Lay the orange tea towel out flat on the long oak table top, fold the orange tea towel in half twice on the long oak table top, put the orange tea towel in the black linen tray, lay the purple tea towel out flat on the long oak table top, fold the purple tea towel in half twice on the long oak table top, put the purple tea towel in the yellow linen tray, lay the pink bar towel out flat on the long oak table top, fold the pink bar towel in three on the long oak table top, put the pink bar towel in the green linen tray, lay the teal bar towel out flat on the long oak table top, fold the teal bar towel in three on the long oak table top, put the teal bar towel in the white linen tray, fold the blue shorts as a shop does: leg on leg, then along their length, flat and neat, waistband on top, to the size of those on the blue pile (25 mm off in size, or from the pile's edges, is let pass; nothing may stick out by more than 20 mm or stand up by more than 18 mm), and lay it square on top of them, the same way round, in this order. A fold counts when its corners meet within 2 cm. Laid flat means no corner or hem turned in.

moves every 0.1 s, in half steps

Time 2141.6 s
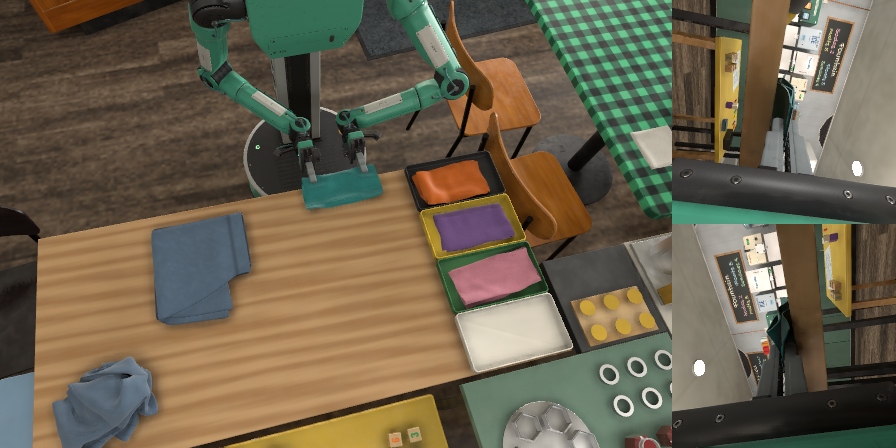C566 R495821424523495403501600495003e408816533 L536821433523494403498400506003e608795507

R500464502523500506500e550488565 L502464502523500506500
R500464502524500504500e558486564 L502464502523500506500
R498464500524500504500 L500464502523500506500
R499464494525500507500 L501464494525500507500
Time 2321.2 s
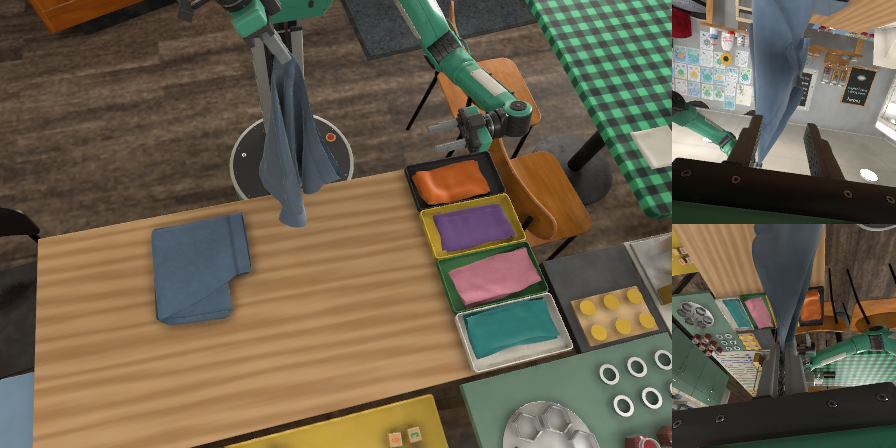C566 R485657396546589494481517597003e372616433 L569737408403509477523500403045e592759505

hold
hold
hold
hold
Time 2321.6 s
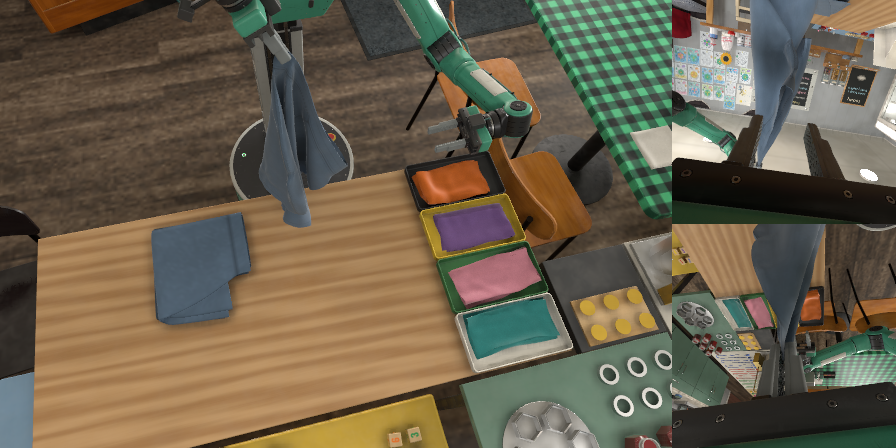C566 R485657396546589494481517597003e372616433 L569737408403509477523500403045e592759505

hold
hold
hold
hold
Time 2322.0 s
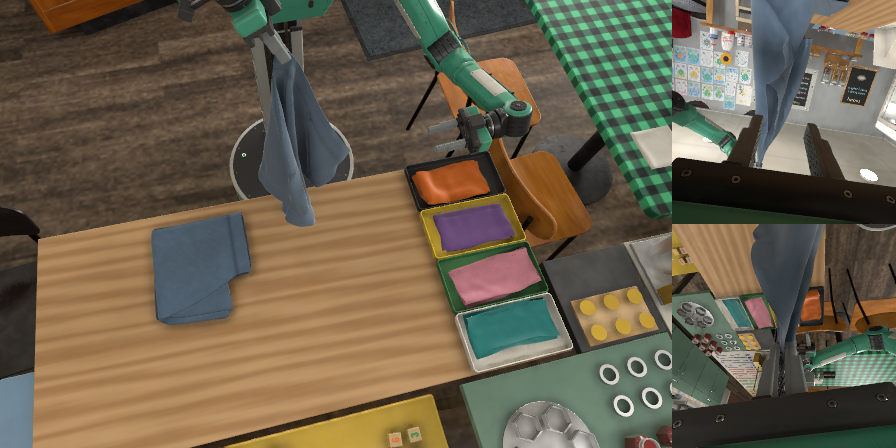C566 R485657396546589494481517597003e372616433 L569737408403509477523500403045e592759505

hold
hold
hold
hold
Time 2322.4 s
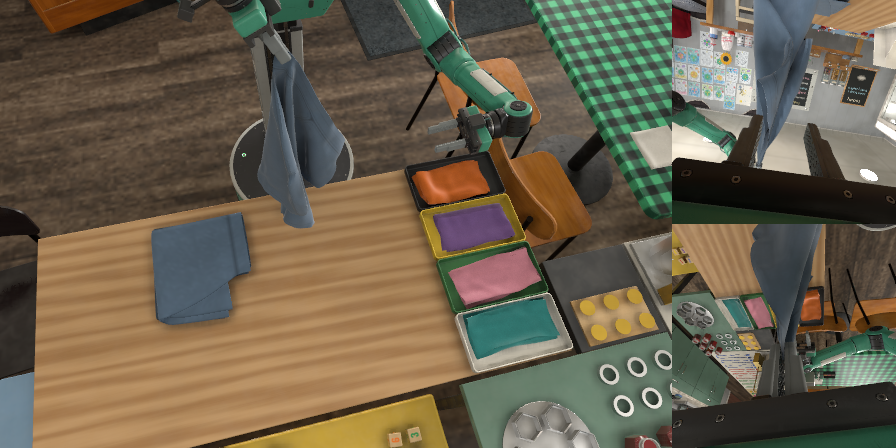C566 R485657396546589494481517597003e372616433 L569737408403509477523500403045e592759505

hold
hold
hold
hold
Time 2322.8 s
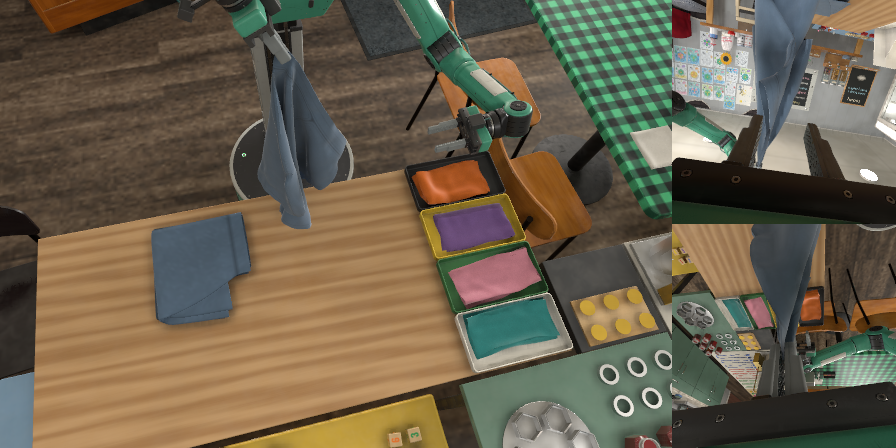C566 R485657396546589494481517597003e372616433 L569737408403509477523500403045e592759505

hold
hold
hold
hold
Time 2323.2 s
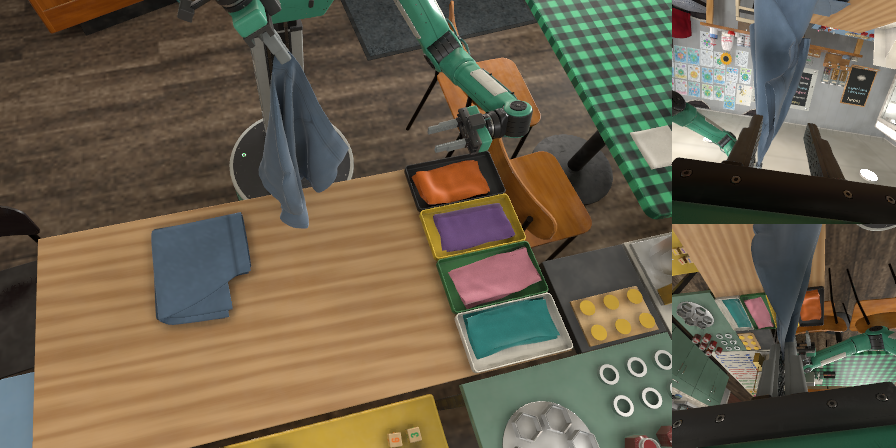C566 R485657396546589494481517597003e372616433 L569737408403509477523500403045e592759505

hold
hold
hold
hold
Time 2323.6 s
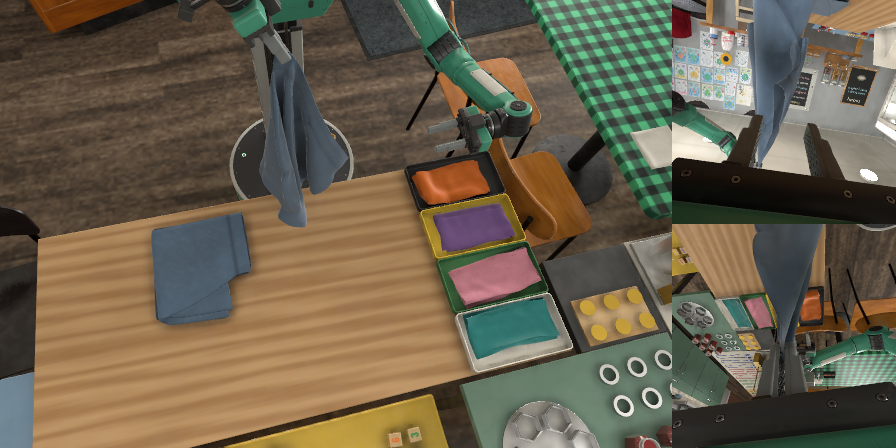C566 R485657396546589494481517597003e372616433 L569737408403509477523500403045e592759505

hold
hold
hold
hold
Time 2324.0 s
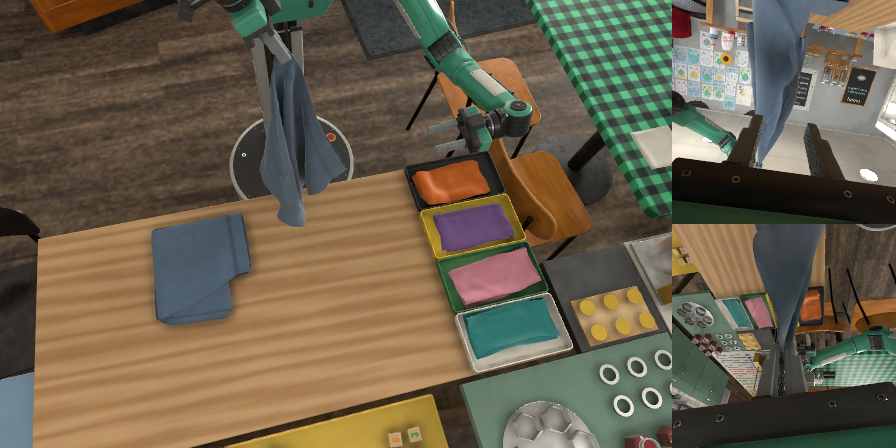C566 R485657396546589494481517597003e372616433 L569737408403509477523500403045e592759505

hold
hold
hold
hold
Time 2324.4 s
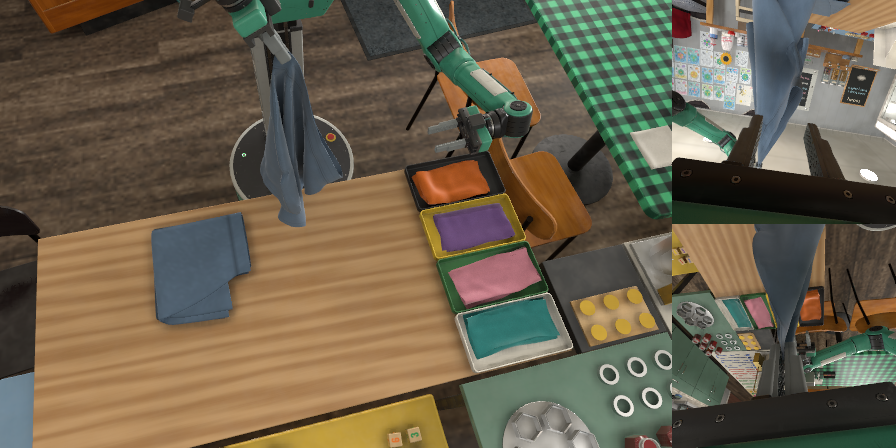C566 R485657396546589494481517597003e372616433 L569737408403509477523500403045e592759505

hold
hold
hold
hold
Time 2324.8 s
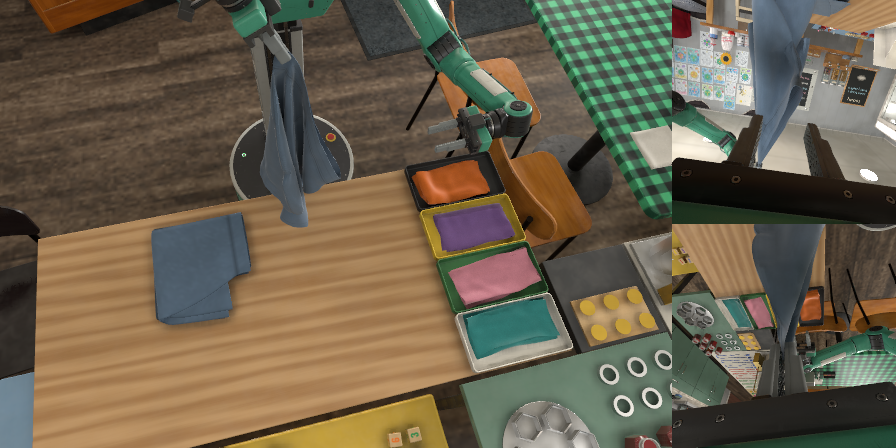C566 R485657396546589494481517597003e372616433 L569737408403509477523500403045e592759505

hold
hold
hold
hold
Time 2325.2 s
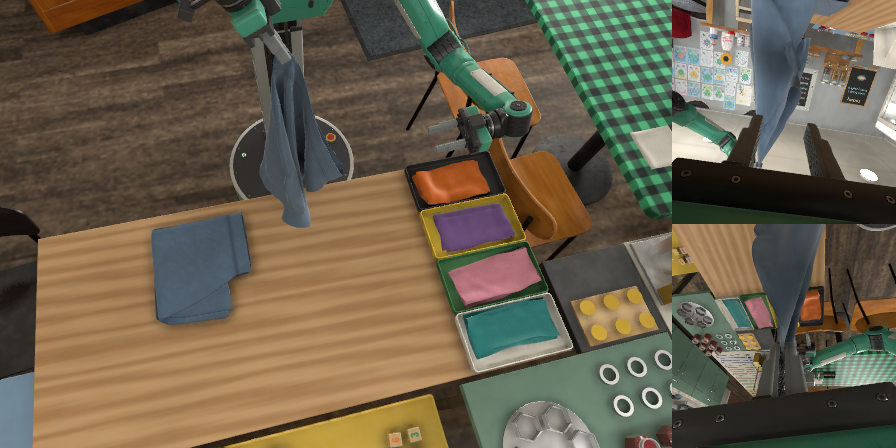C566 R485657396546589494481517597003e372616433 L569737408403509477523500403045e592759505

hold
hold
hold
hold
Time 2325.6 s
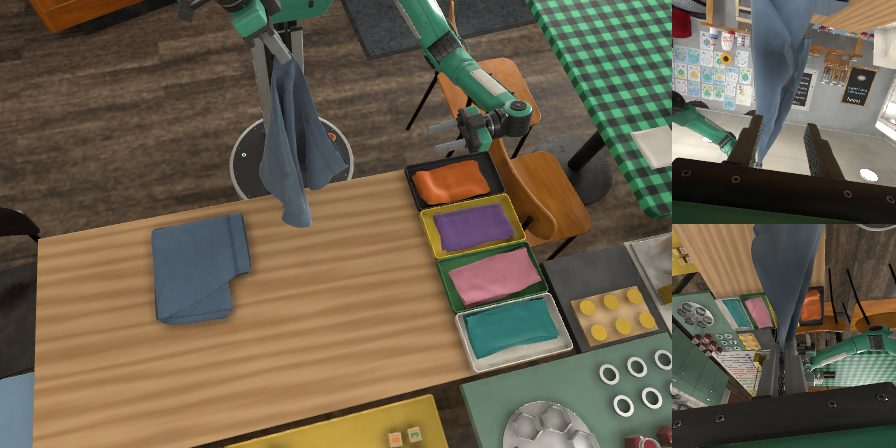C566 R485657396546589494481517597003e372616433 L569737408403509477523500403045e592759505

hold
hold
hold
hold
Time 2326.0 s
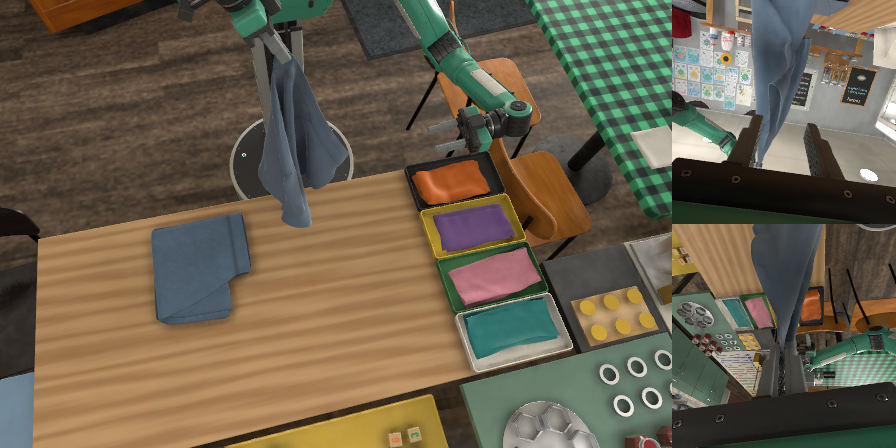C566 R485657396546589494481517597003e372616433 L569737408403509477523500403045e592759505

hold
hold
hold
hold
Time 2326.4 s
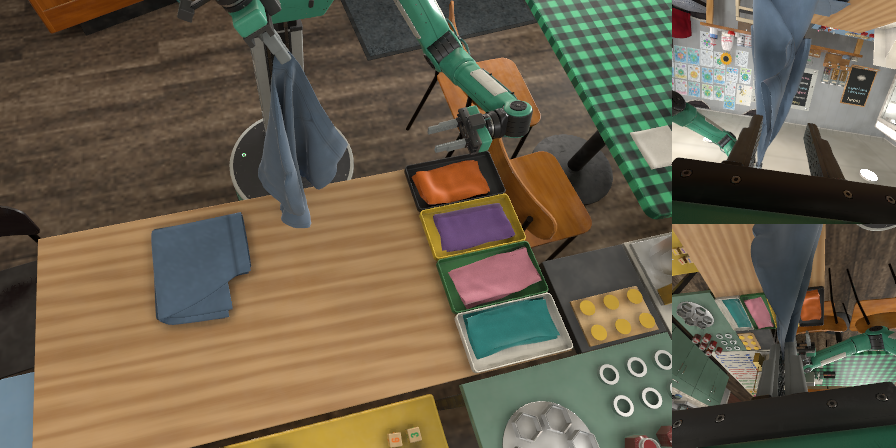C566 R485657396546589494481517597003e372616433 L569737408403509477523500403045e592759505

hold
hold
hold
hold
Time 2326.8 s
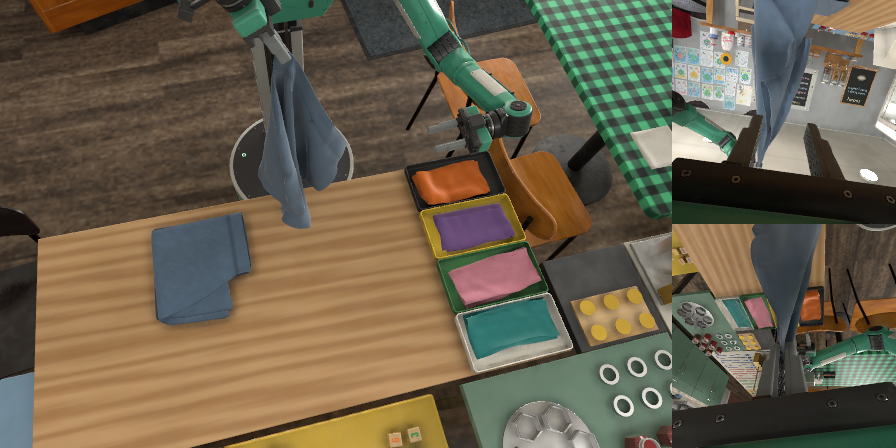C566 R485657396546589494481517597003e372616433 L569737408403509477523500403045e592759505

hold
hold
hold
hold
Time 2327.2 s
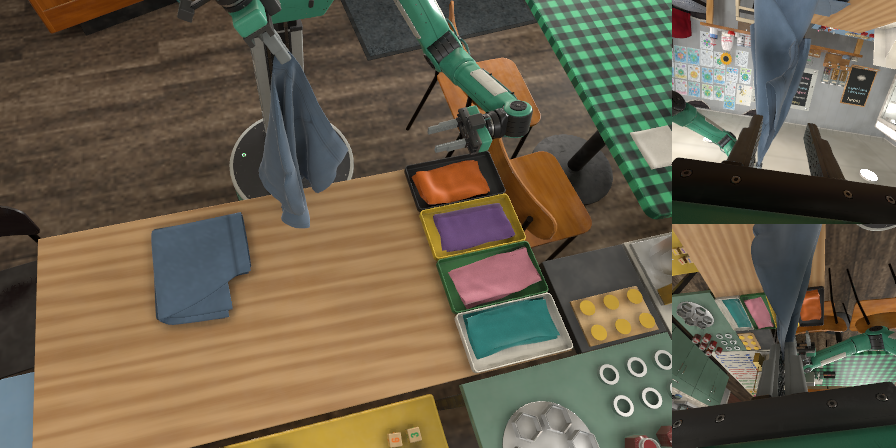C566 R485657396546589494481517597003e372616433 L569737408403509477523500403045e592759505

hold
hold
hold
hold
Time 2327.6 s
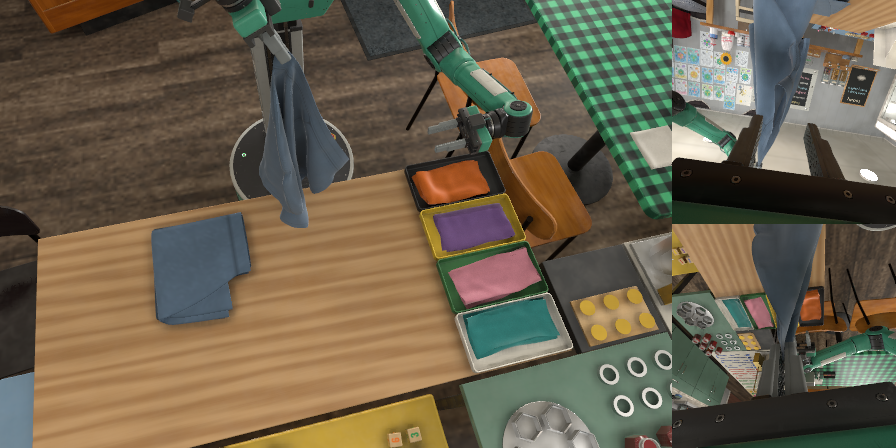C566 R485657396546589494481517597003e372616433 L569737408403509477523500403045e592759505

hold
hold
hold
hold
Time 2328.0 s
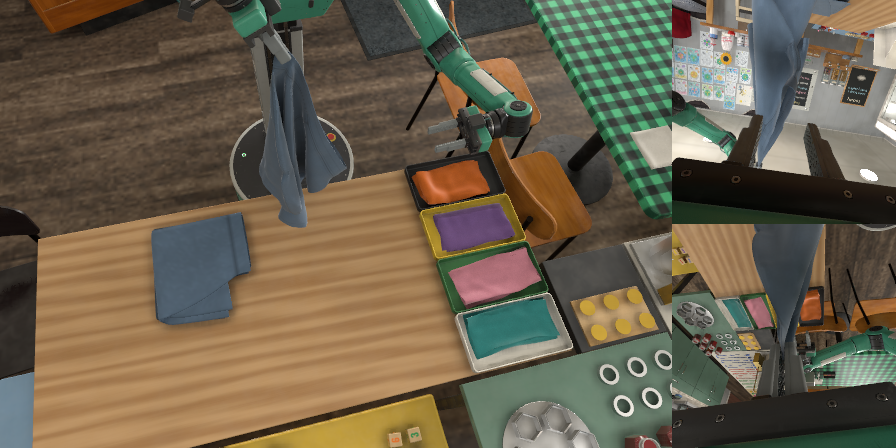C566 R485657396546589494481517597003e372616433 L569737408403509477523500403045e592759505

hold
hold
hold
hold
